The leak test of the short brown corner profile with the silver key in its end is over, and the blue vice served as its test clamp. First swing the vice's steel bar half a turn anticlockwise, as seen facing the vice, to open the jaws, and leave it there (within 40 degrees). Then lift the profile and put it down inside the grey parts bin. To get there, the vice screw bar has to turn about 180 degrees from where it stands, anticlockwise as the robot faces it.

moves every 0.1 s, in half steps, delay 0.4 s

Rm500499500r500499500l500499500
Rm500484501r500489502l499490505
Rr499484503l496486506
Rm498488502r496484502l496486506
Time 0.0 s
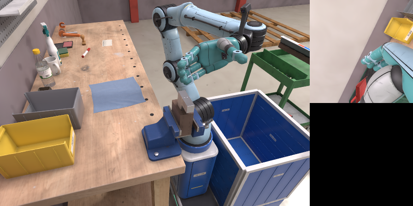C539 R532556360477488403405524519114t518487647i525624648m505625649r485625645l467623622e513570496

Rm499484499r496484501l497486504
Rm500484499r498484500l498485503
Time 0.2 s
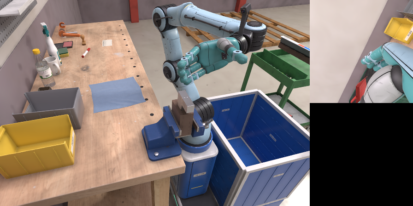C539 R532556359477488403405524519114t518487647i525624648m505623649r485624645l467621623e513570496

Rm502485498r500484499l499485503
Rm501485497r502485498l499485501
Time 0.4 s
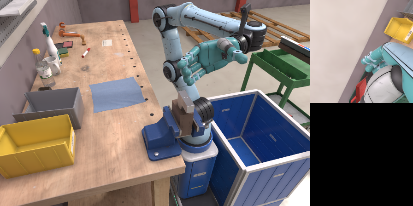C539 R532556360477488403405524519112t518487647i525624648m505610650r484612647l464611628e513570496

Rm501485496r502485497l502486500
Rm500486495r502485497l504487500
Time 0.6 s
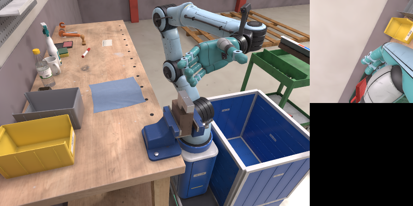C539 R532556360477488403405524519108t518487647i525624648m504601650r481602648l462602631e513570496

Rm500486494r502486496l505488499
Rm500487494r502486495l505488498
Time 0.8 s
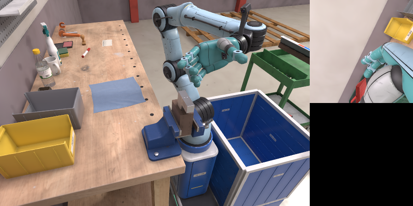C539 R532556360477488403405524519103t518487647i525624648m505592649r482591647l461592632e513570496

Rm501487493r502486494l505488497
Rm501488492r502487493l505488496
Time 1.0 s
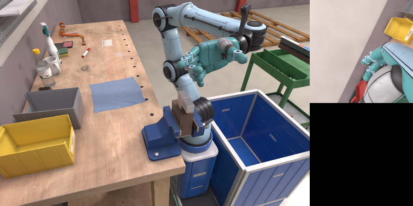C539 R532556360477488403405524519098t518487647i525624648m505581646r483581645l462582632e513570496

Rm501488492r502488493l505488496
R504504502502500499500m500489491r501488492l504489495
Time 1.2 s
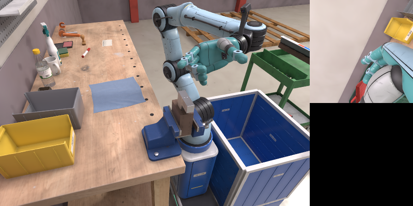C539 R532556360477488403405524519093t518487647i525624648m505572642r484572642l466574632e513570496

R522518505504502492500m500490491r501489492l504489494
R543536512508504481500m499490490r502489491l504490494
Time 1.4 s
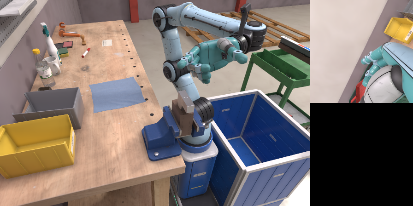C539 R532556360477488403405524519089t518487647i525624648m506564637r486563638l469567630e513570496

R567556516513506471500m500491490r502490491l505490493
R582570521515508465500m500492490r501491490l505491493
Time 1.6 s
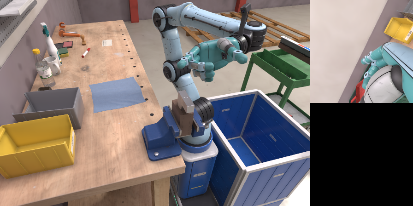C539 R532556360477488403405524519085t518487647i525624648m507556632r487555633l472559627e513570496

R593580523518508462500m501493489r501491490l504493494
R595584526521510460500m501493489r501492489l503496495
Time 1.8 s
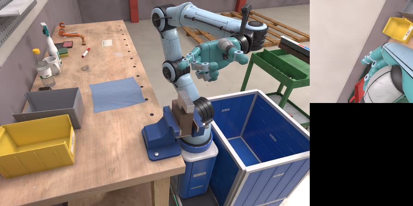C539 R534558360477490403406526520082t518487647i525624648m506549626r488547628l474551623e512570495

R597586527523510461500m501495490r501494490l503498496
R594588530523510461500m500498493r501496492l503499496
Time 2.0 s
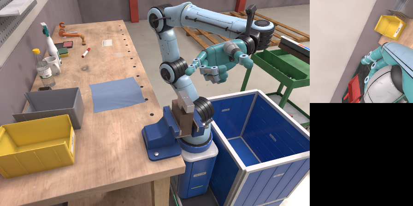C539 R539563362474496403409534523079t518487647i525624648m506543619r489540622l476545619e508568488

R589592533524510463500m500500495r500498494l503499496
R584596537526510466500m500501495r500499494l503499496
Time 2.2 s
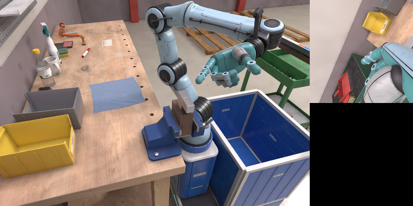C539 R547570364472503404414543527076t518487647i525624648m506538611r489535616l477540615e506565479

R576598544527512470500m500501495r500500495l503499496
R567600548530512476500m500501496r500500495l503500496
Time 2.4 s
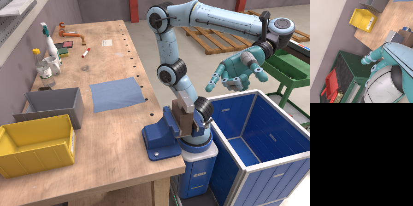C539 R555577366470512405420550532075t518487647i525624648m507535605r490532609l477538611e507562472

R552604558529516485500m500502496r500500495l503500496
R536606563528518493500m500502496r500500495l503500496
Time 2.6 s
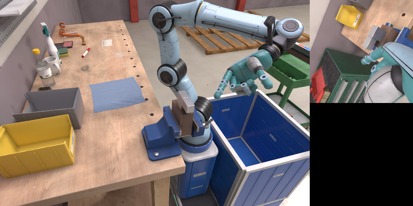C539 R562586369469521407426556537075t518487647i525624648m507535602r490531606l478537609e510560466

R517604569527520504500m500502496r499501496l503499496
R501596568526522513500m500502496r499501496l503500496
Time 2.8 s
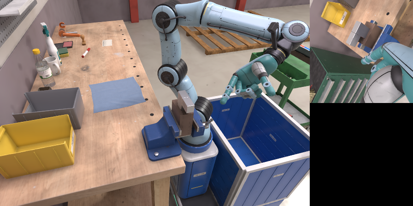C539 R568594373468531410432559544075t518487647i525624648m507536598r490531603l478536606e513559462

R491580562521520516500m500502496r499501496l503500496
R488560548515518516500m500502496r500501496l503500496
